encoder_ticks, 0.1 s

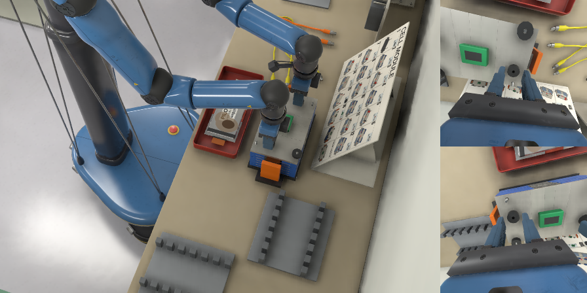R joints -6 19 87 0 -106 7, 550 -166 145, 1 0 -100, 1 100 0, 37. L joints -23 35 61 0 -97 22, 593 0 144, 0 0 -100, 1 100 0, 37. Torso joints 802. Base. Camera 704 -1035 1677, -16 46 -87, 95 31 -2
1979,2268,3034,2046,846,2126,37,1789,2444,2747,2049,950,2299,37,802,0,0,2048

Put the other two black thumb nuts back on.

1979,2268,3029,2046,851,2126,37,1789,2445,2740,2049,956,2298,37,802,0,0,2048
